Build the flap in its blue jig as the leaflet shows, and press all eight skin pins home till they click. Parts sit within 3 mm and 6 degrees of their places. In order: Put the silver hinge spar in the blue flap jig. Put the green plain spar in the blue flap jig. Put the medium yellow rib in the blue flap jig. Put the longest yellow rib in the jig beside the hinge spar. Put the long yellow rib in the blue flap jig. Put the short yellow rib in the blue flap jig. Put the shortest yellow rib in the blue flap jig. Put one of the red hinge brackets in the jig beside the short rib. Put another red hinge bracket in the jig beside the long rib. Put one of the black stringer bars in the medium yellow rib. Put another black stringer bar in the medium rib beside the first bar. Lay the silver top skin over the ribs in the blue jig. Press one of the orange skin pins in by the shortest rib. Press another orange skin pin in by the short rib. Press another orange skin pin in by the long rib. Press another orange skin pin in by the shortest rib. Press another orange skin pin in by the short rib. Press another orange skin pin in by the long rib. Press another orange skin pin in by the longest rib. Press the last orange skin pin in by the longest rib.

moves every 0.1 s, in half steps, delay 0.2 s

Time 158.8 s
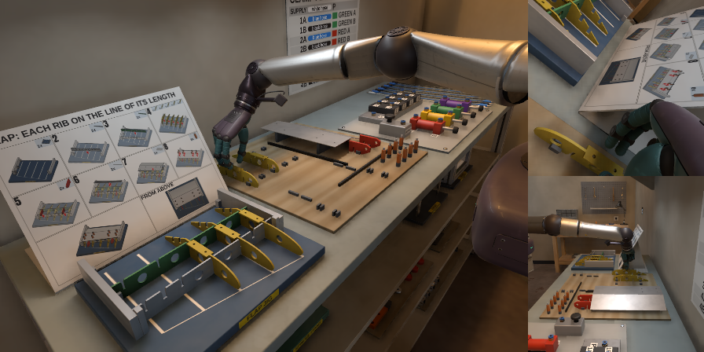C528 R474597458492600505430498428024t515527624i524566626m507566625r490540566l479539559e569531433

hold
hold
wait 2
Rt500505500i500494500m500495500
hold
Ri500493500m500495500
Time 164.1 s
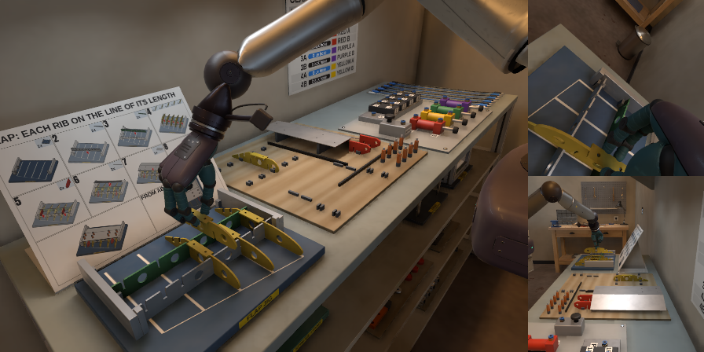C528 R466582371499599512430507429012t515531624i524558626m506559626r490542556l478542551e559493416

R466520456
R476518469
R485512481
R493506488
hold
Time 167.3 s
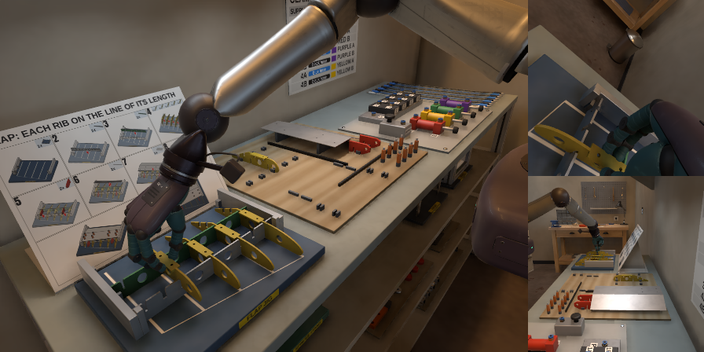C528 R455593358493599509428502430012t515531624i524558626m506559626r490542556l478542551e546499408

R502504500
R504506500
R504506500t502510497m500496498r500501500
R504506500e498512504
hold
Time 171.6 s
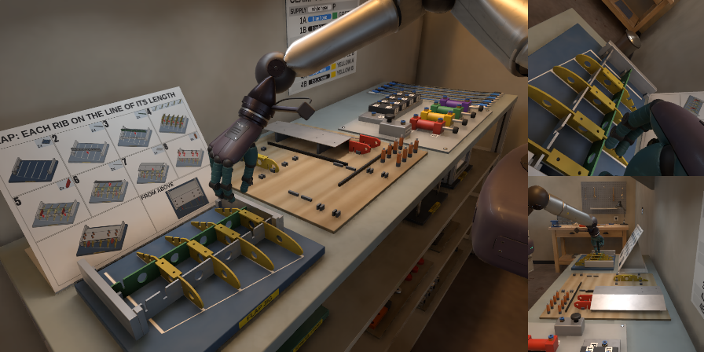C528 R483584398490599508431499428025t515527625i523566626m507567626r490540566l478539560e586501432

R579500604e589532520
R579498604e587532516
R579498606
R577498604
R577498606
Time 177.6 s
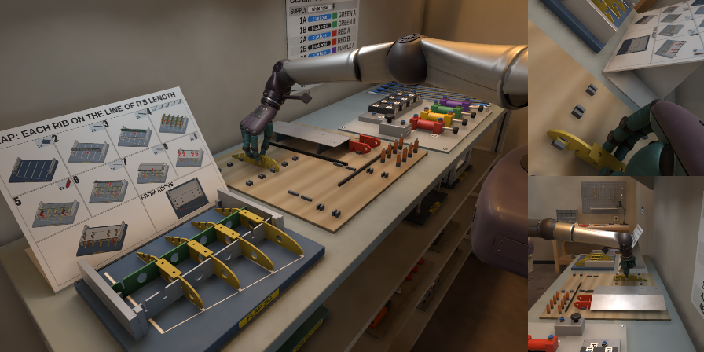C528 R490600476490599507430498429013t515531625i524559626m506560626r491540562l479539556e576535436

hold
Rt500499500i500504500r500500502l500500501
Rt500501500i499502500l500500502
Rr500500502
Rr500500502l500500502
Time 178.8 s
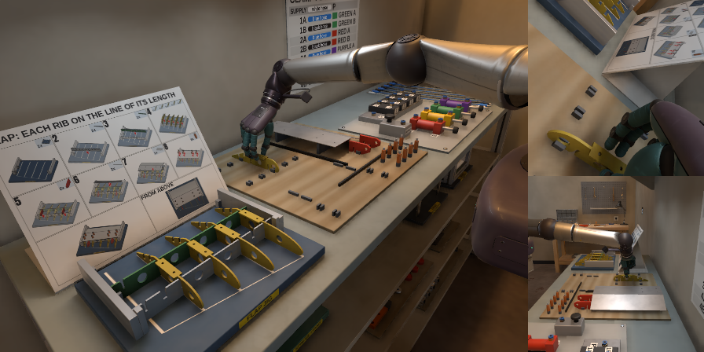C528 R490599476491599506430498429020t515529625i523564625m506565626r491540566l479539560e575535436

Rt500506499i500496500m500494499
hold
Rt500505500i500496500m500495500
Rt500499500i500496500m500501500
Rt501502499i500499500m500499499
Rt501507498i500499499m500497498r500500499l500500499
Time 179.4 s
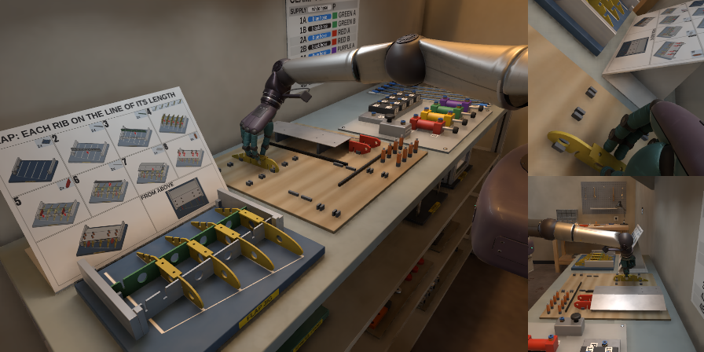C528 R490599476491599505430498429013t515533624i523561625m506561625r491540566l479539560e575535436

Rt501511497i500498498m500495498r500500497l501500497
Rt501509498i499497499m500496499
Ri499496499r500500497l501500497
Rt501507498r500500497l500500497
Rm500495498
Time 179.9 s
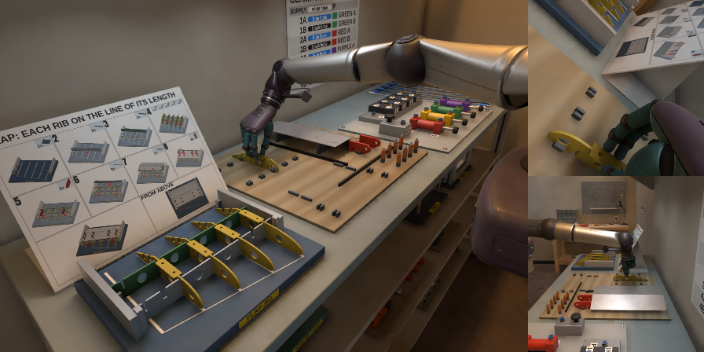C528 R490599476491599505430498429012t515534624i524561625m506561625r491540563l479539557e575535436

R502498498r499500497l500500498
R502492498l500501498
R502482498r500501497l500501498
R504468498
R506454496t500505499m500499500r500501499l500501499
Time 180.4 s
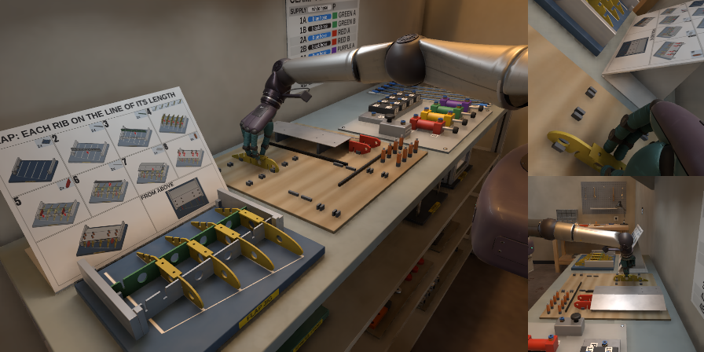C528 R490599476491599505430498429011t515534624i523560625m507560625r490540559l479539553e575535436

R509442490t500502499m500499500r499502500e522472509
R517432483498500502500t500502500i500499500r499502499l500501499
R500508500500500500500t499498502i501499501m500498501r500499509l501498508
Rm500498501
Rt500500501i501498501m500497501l500499506
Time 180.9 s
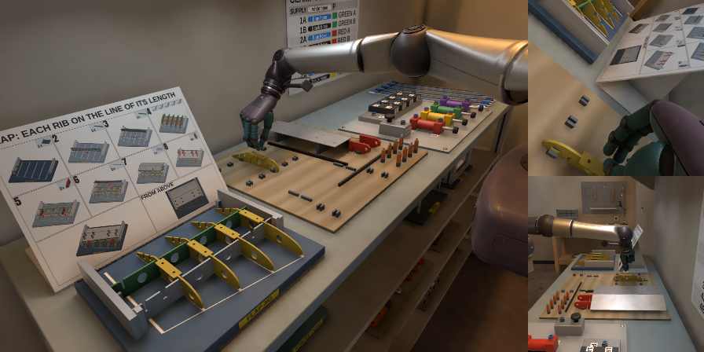C528 R491591475491599505430497429000t516541622i523557624m506556624r490542557l478541552e579530437

Rt500503500i500496500m500496500
Rt500504500i500495500
Rt500490500i500508500m500511500
R500500500t500486500i500513500
R500504500i500513500m500512500
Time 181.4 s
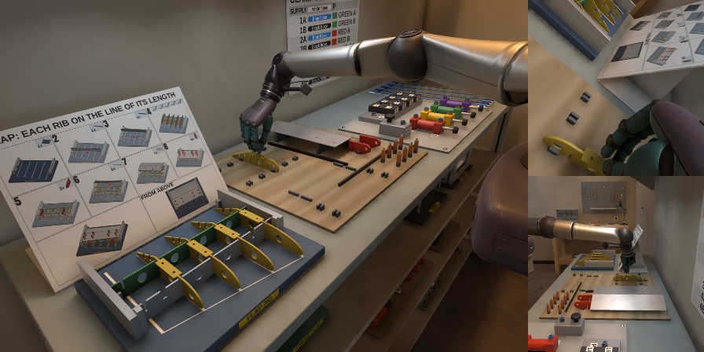C528 R490595476491599505430498429000t515541624i524553625m506552625r490540566l479539560e576533436

R500508500i500506500
R500512500
hold
hold
hold
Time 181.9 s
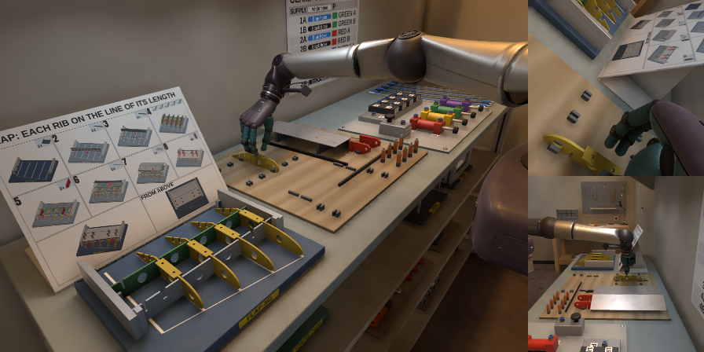C528 R490596476491599505430498429024t515527624i524566625m507566625r490540566l479539560e575533436

hold
R502502498
R502508498
R502516500
R502520500
R502518498
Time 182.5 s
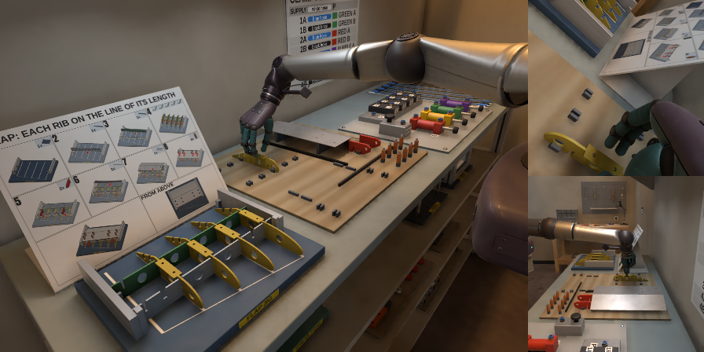C528 R490597476491599505430498429024t515527624i524566625m507566625r490540566l479539560e574534436

R500514498
hold
hold
hold
hold
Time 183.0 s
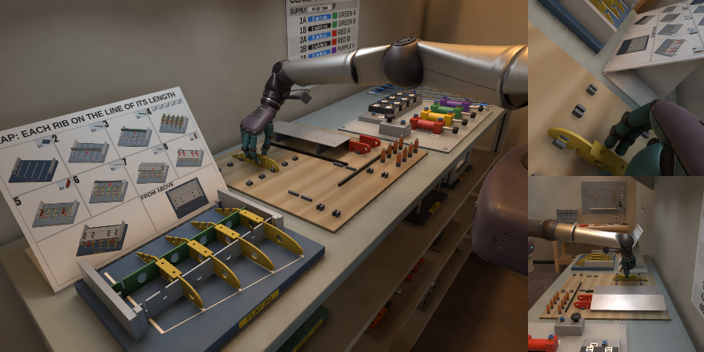C528 R490601476491599505430498429024t515527624i524566625m507566625r490540566l479539560e573536435

R502496498
R502494498
hold
R504494498t500505500i500495500m500496500
hold
Rt500505500i500495500m500496500
R502498498t500504500i500495500m500496500
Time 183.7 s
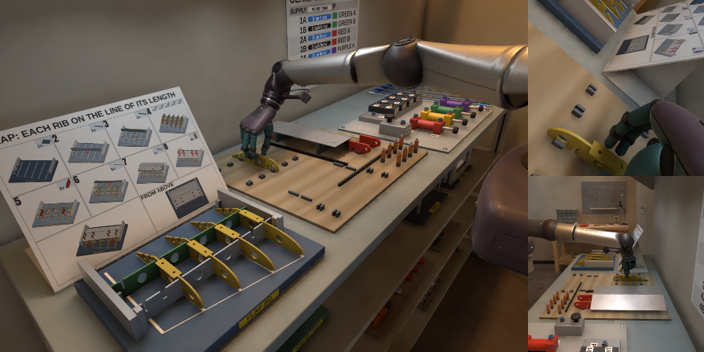C528 R490600476491599505430498429024t515527624i524566625m507566625r490540566l479539560e573536435

Rt500504500i500495500m500496500
Rt500501500i499499500m499500500
Rt500505498i499498499m500499499r500500499l500500499
Rt501509497i499496498m500497498r500500497l501500497
hold
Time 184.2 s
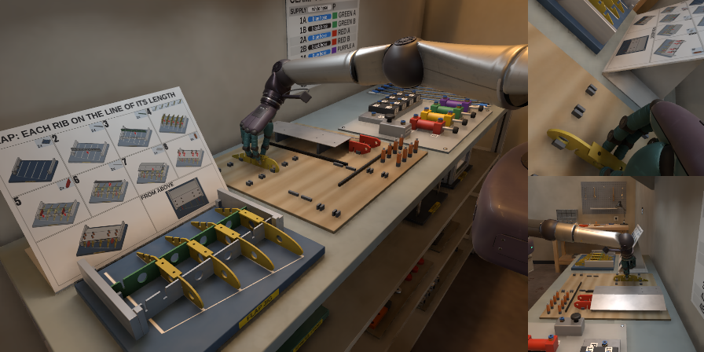C528 R490600476491599505430498429013t515532625i524560626m506561625r490540566l479539560e574536435

Ri499495499m500496499r500500497l501501497
Rr500500497
Ri499495498r500500497l500500498
Rr500500497l500500498
hold
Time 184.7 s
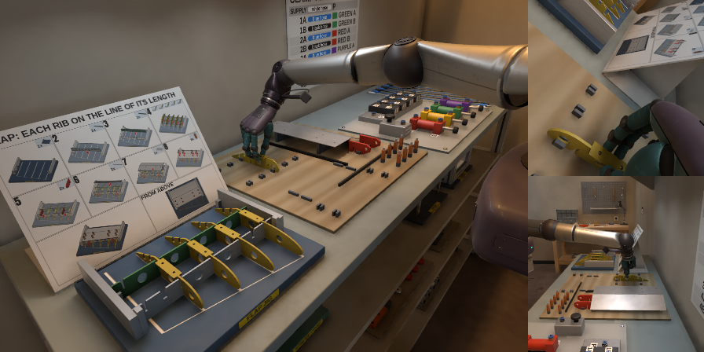C528 R490600476491599505430498429012t515533624i524560626m507561625r490540562l479540556e574536435

Rt500508498r500501497l500501498
R502496498
R502490498
R502482498r500501498l500501499
R504468496
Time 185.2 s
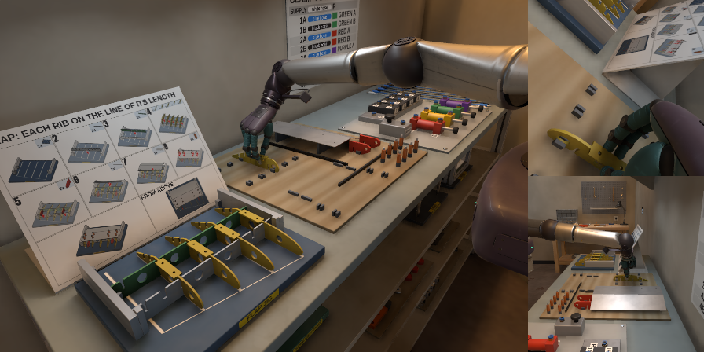C528 R490600476491599505430498429012t515533624i524560625m507560625r490541558l479541552e574536435

R506456494
R509442488502500498500r499501499l500501499
R515432481
R521426473504500496500
R524426467
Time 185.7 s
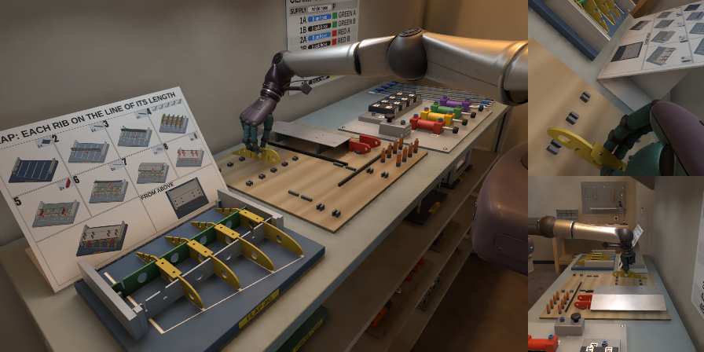C528 R491593476492599506430498429012t515533624i524559625m507560625r490542556l478542551e576532436

R526436453502500496500
R525448437
R526468415
R527484397
R528494382500500500500
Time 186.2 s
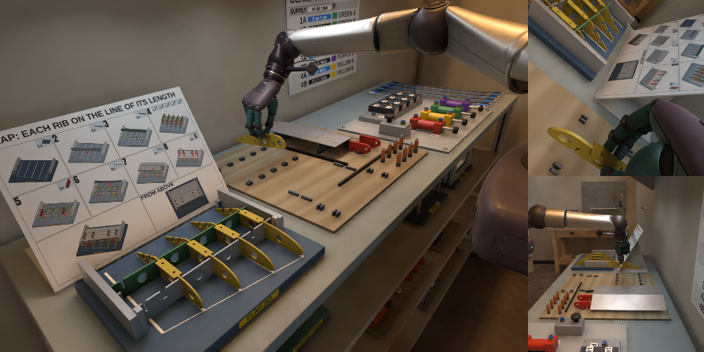C528 R495581468494600508430501429012t515533624i524559625m507560625r490542556l478542551e587520438

R528496376
R530496374
R530496374t502509497i500496499m499496498r500501500
R530496374
R524498375e531462484
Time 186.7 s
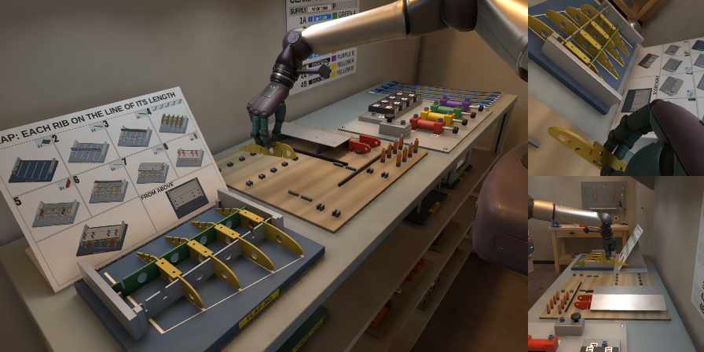C528 R499579448494600508430502429012t515533624i524559625m507560625r490542556l478542551e600510438

R506500378e507468486
R482502385e479474487
R457500390e451476488
R441502393
R431502393
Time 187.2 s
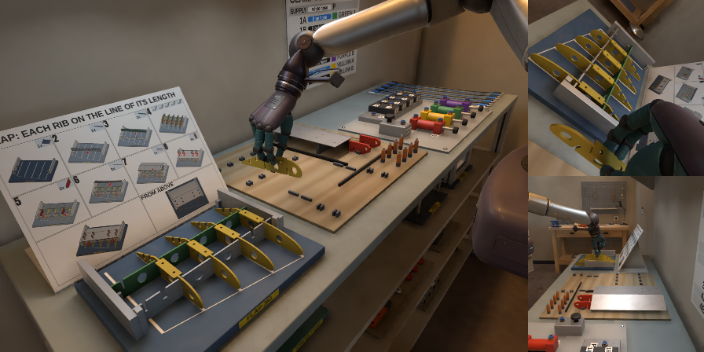C528 R501579422494600508430502429012t516533624i524560625m506560625r490543556l478542551e605502435

R429502393
R429500393t500508498
R429498395
R429498397
R425498400
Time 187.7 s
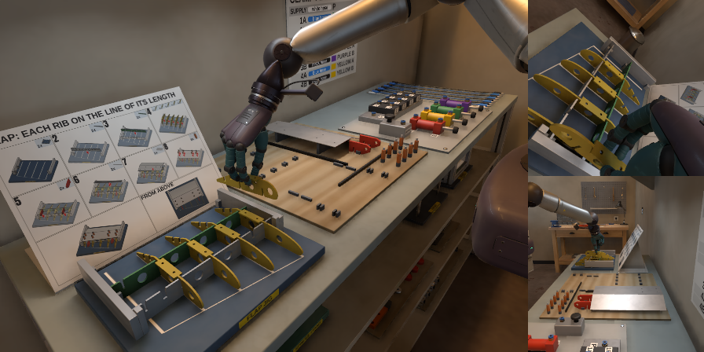C528 R487580402495600508430502429012t515533624i524560625m506560625r490543556l478542551e590497432

R427500399e408496458
R425500400e408498454
R427500399e407500450
R425500400e407500447
R427500397e409502440
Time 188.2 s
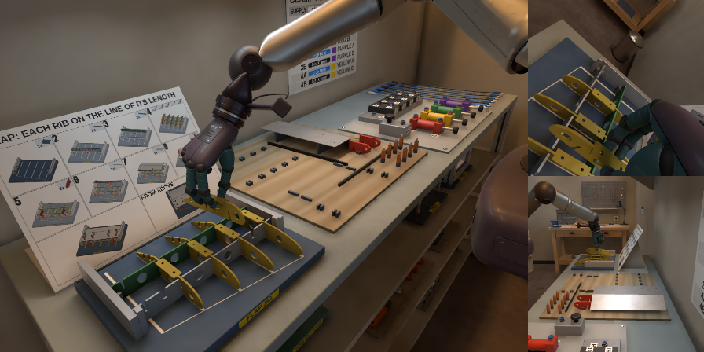C528 R473580385495600508430502429012t515533624i524559625m506560625r490543556l478542551e572495424

R427502395e411506434
R427500393e412510430
R427500397
R431502407
R438508419
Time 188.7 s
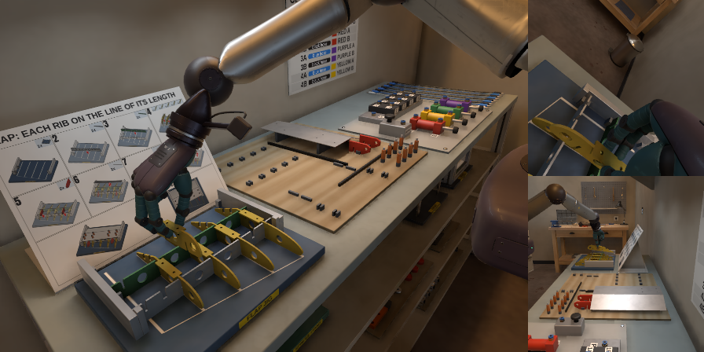C528 R456581363495600508430502429012t515533624i524559625m506560625r490543556l478542551e554495413

R451516434
R461522450
R474522465
R483518477
R491510486
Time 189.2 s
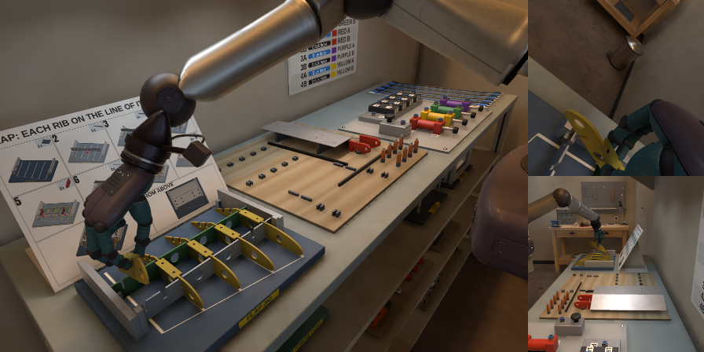C528 R445584349495600508430502429010t516534624i524558625m506560625r490543556l478542551e541499401

hold
hold
hold
R502498500
hold
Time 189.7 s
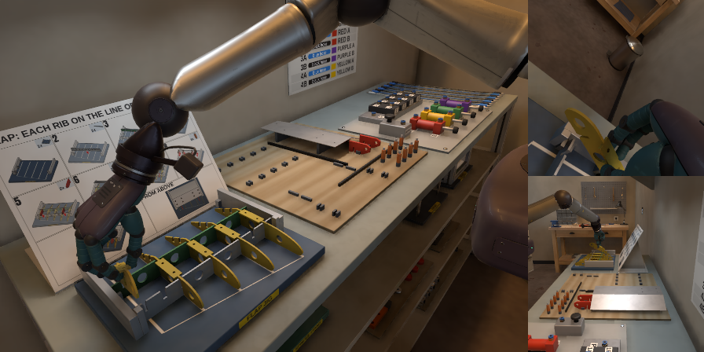C528 R443586347494600508430502429010t516534624i524558625m506560625r490543556l478542551e538501399

hold
hold
hold
R504498502
Rt499507498i499498500
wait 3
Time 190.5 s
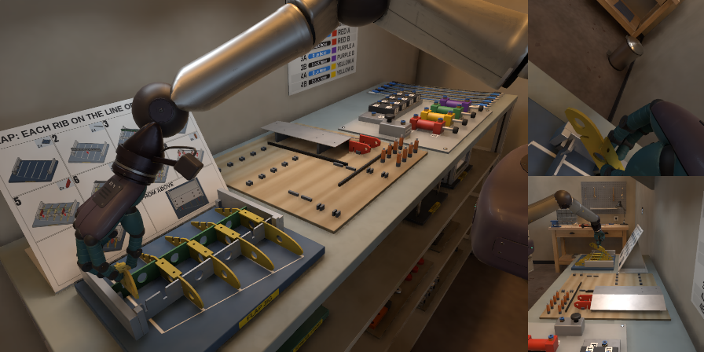C528 R443586347494600508430502429010t516534624i524558625m506560625r490543556l478542551e538501399

R504498500504496502500
R504498498508494504500
R504500498514490507500
R506500498518488509500
R506504498521486511500
R506504498523484513500
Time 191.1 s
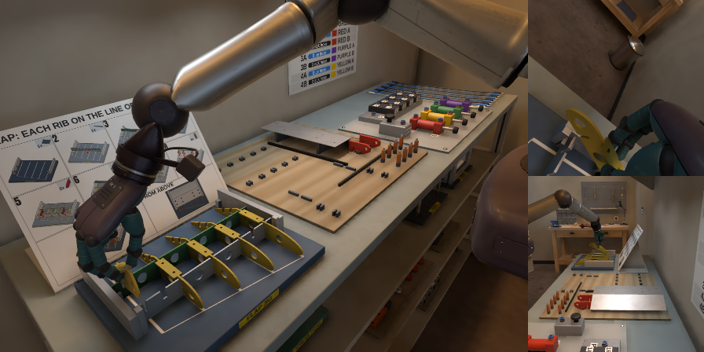C528 R443586347493599511432503427010t515534624i524558625m506560625r490543556l478542551e538500398

R506504496523484513500
R508506498523486513500
R508506496523488515500
R510506496523490517500
R510506496521492517500
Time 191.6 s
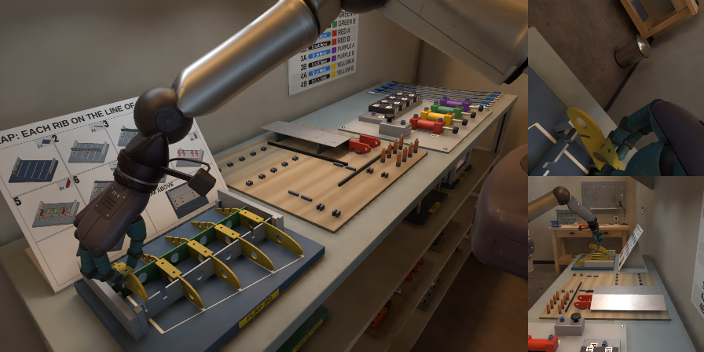C528 R443587347484596524439509422010t515534624i524558625m506560625r490543556l478542551e538496394

R510504496519494517500
R508502498517496513500t498506498m500495498
R508500498513496511500
hold
hold
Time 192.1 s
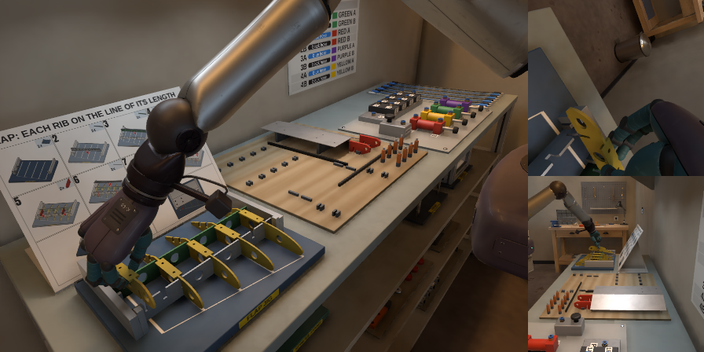C528 R444588347472589536442514420010t515534624i524558625m506560625r490543556l478542551e538488385

hold
hold
hold
R502498500502502502500
R502498500502502504500
R504500498504504506500
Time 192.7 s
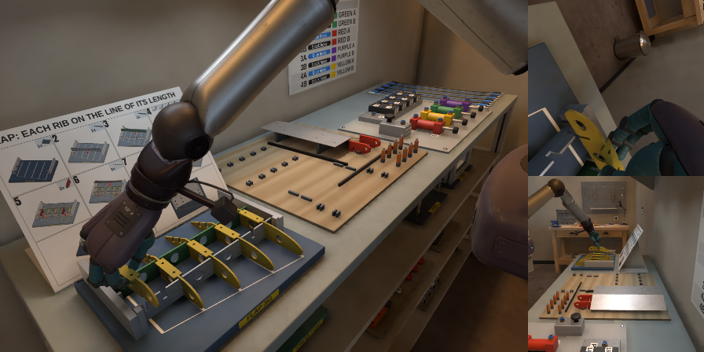C528 R444588347469587538442515420010t514534624i524558625m506560625r490543556l478542551e538485382

R504500498506506508500
R506502498508506510500
R506500498507506512500t500507498
R504502500506506510500
R504504500504504508500
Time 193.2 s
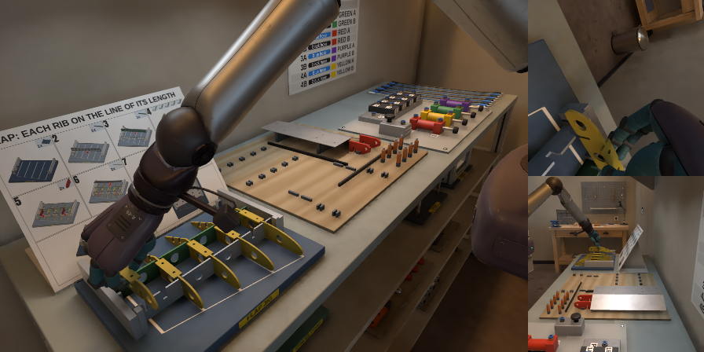C528 R444589347468585541440515422010t514534624i523558625m506560625r490543556l478542551e538482374

R502506500
R502510500502502504500
R504514500
R504514498
R504512498
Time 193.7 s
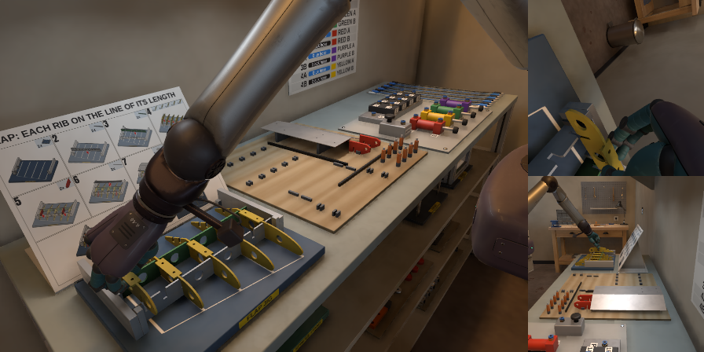C528 R444590347465582545437515424010t514534624i523558625m506560625r490543556l478542551e538478360

R502510500
R502506502
hold
hold
hold
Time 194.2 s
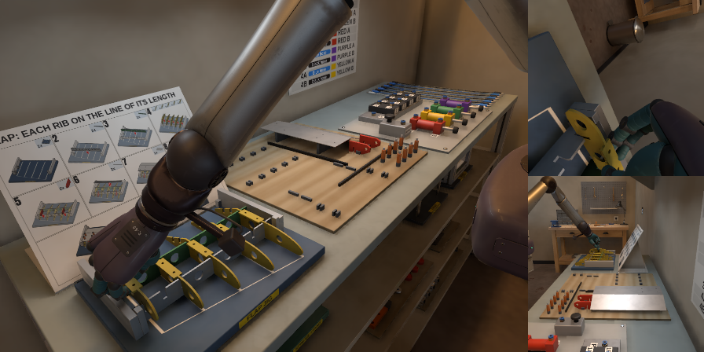C528 R444593347464581546436515424010t514534624i523558625m506560625r490543556l478542551e537479354

R504500500
R504502500502498502500
R502504500t501506499
R502504500
hold
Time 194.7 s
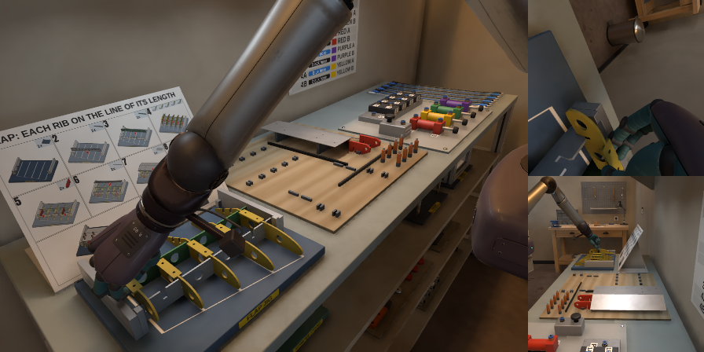C528 R444593347464581546437515424010t514534624i523558625m506560625r490543556l478542551e537479353

R504502500t500508498i500497499m500494498
R504502500
R504504500
hold
hold
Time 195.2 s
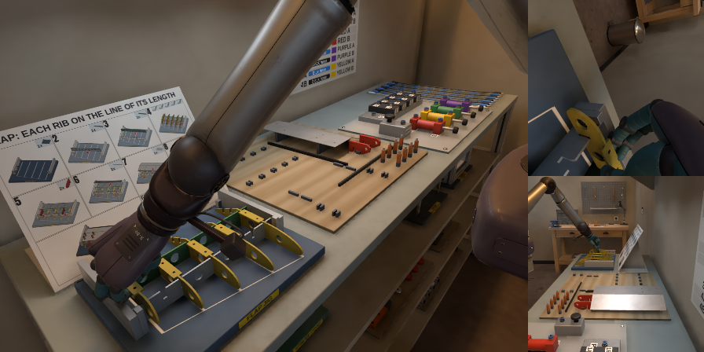C528 R444594347463581546437515424009t515534624i524557625m506560625r490543556l478542551e537480351

hold
hold
Rt500505499i500499500m500497499
R502498500t500501500i499500500m500499500
R502496500t500498500i500502500m500502500
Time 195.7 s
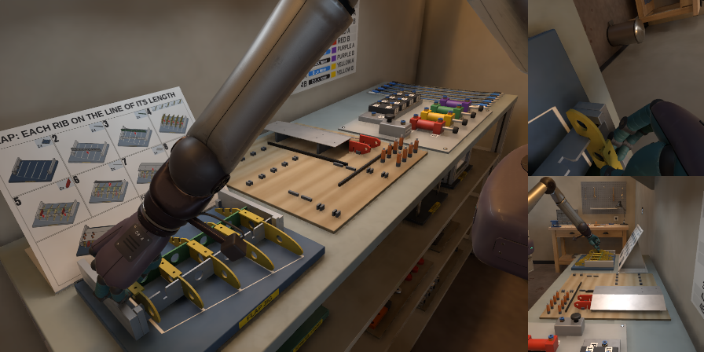C528 R444594347463581546437515424009t515534624i524556625m506560625r490543556l478542551e537480350

R502494500t500500499i500501500m500501500
R502490500t500499500i501503500m500502500
R502490500t500497500i501505500m500504500
R504488502t500495500i500509500m500505500r500499502l500499501
R504488500t500497500i500509500m500503500r500498506l501497503
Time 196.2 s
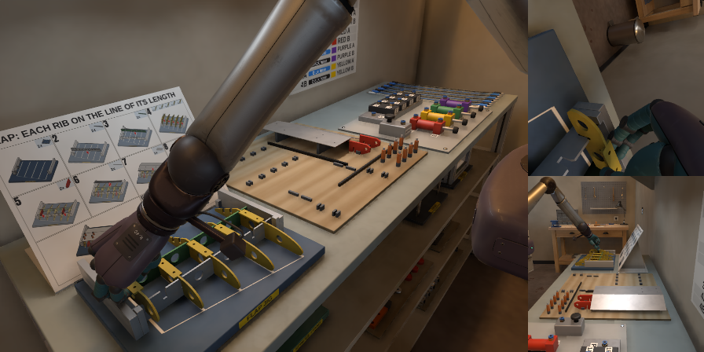C528 R444594347463581546437515424014t515531624i524558625m506562625r490543556l478542551e537480351

R504490500i500508501r500499504l501498506
R502490500i500506501r500497504l500499504
Rr500498504
Ri500505501l500500502
hold
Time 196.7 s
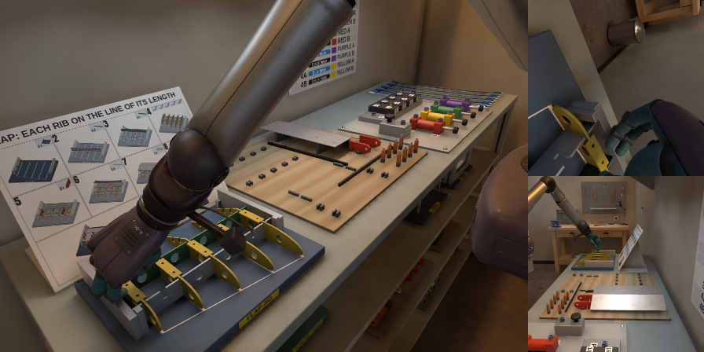C528 R444592347464581546437515424023t515527625i524565625m506566625r490541561l479540556e538479353

Rr500501502
Ri500502501l500500502
hold
R504498500i501501501
R504490500l501499501
R506480504
R513468511
R523462527i500499499m500501500
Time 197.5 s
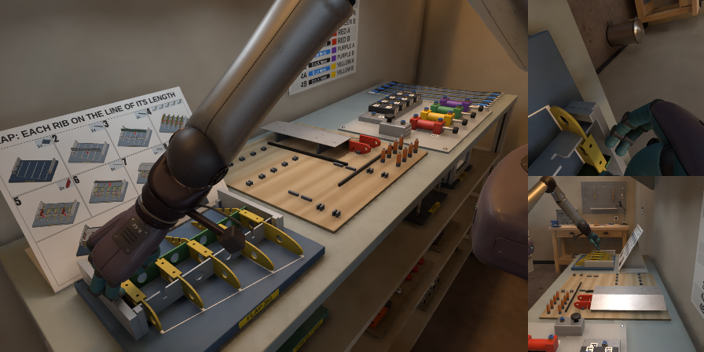C528 R444591347463581546437515424024t515527625i524568626m506566625r490540566l478539560e538479354

R545464554498500500500i500498499
R564472579496500498500
R577482596490502496500
R581490604486504493500
R581496606482506491500
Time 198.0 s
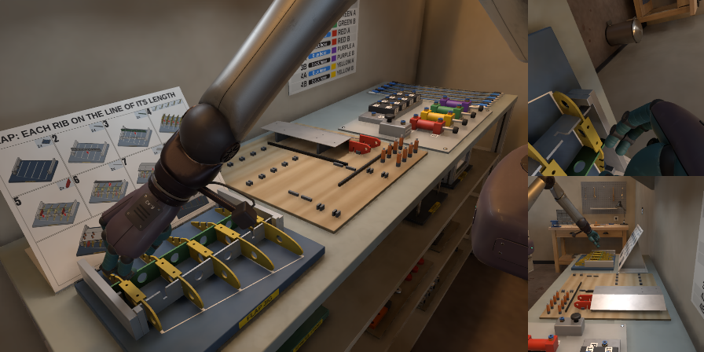C528 R450586353464581546437515424024t515527625i524567625m506567625r490540566l479539560e543473362

R581498608480506491500e584532710
R583494608478506491500e603550711
R586490610476506491500
R588488612476506491500
R586488614476506493500
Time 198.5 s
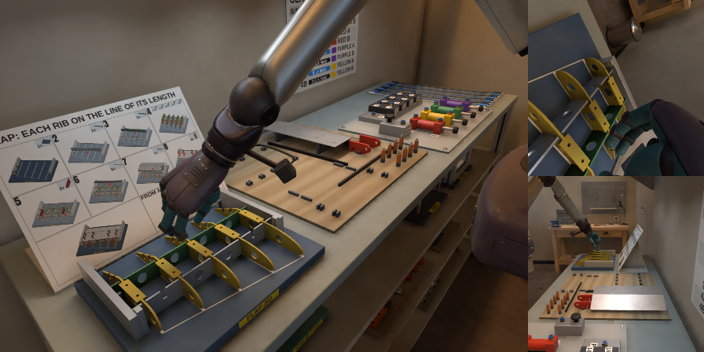C528 R465585373469588537435509425024t515527625i524567625m506567625r490540566l479539560e557474396

R586490616476508491500
R584492616476508491500
R584496614480506493500
R586496612486504495500
R588498610492502496500
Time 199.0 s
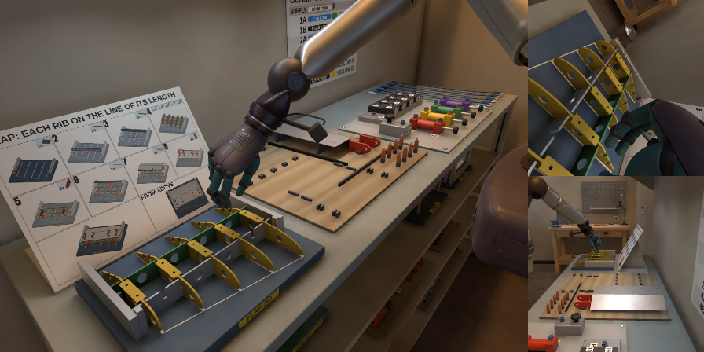C528 R480584392475594525432502426024t515527625i524567625m506567625r490540566l479539560e585491427

R589498608e622562530
R591500608e619558520
R593500608
R595502605
R595506601
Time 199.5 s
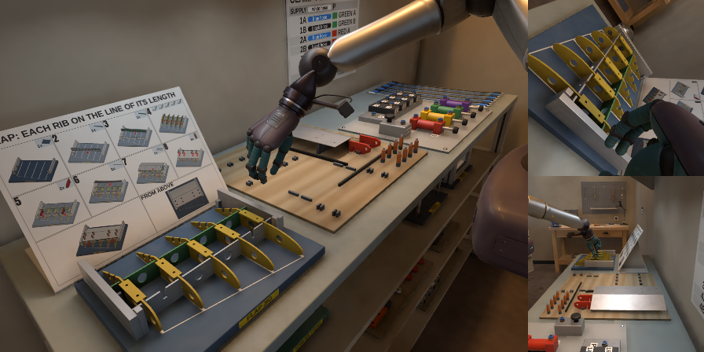C528 R499584415479596518431498428024t515527625i524567625m506567625r490540566l479539560e610505436

R595506599
R593508602
R593506604e577544486
R593506606
R593504604
